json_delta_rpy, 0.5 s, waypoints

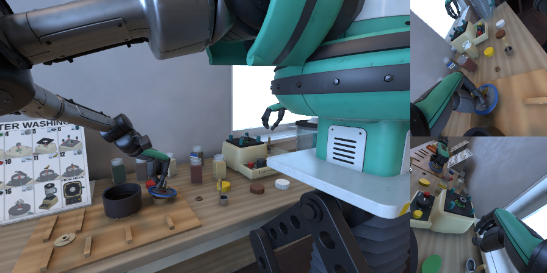R 539 -270 150, 12 24 -96, 42 87 26, 10, tips 15 35 124, 21 59 125, 4 60 125, -12 60 122, -27 62 109. L 368 291 54, 0 0 -100, -43 90 0, 0, tips 11 -51 119, 19 -37 119, 6 -45 63, -11 -43 56, -22 -42 51. Base. Camera -214 372 343, 90 -36 -24, -38 -92 -3

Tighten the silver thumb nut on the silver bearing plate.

{"right": {"position": {"x": 0.1, "y": -0.1, "z": -0.1}, "thumb": {"thumb_x": -0.1, "thumb_y": 0.0, "thumb_z": 0.0}, "index": {"index_x": 0.0, "index_y": 0.1, "index_z": -0.2}, "middle": {"middle_x": 0.0, "middle_y": -0.1, "middle_z": -0.3}, "ring": {"ring_x": 0.0, "ring_y": -0.1, "ring_z": 0.0}, "little": {"little_x": -0.1, "little_y": -0.1, "little_z": 0.0}}, "left": {"position": {"x": -3.9, "y": 10.0, "z": 2.1}, "rotation": {"roll": 0.1, "pitch": 0.0, "yaw": 0.0}, "thumb": {"thumb_x": 5.1, "thumb_y": -5.6, "thumb_z": -2.1}, "index": {"index_x": 0.9, "index_y": 2.6, "index_z": -1.4}, "middle": {"middle_x": 0.0, "middle_y": 0.0, "middle_z": -0.8}, "ring": {"ring_x": 0.0, "ring_y": -1.0, "ring_z": -0.2}, "little": {"little_x": 0.1, "little_y": 0.0, "little_z": 0.0}}}
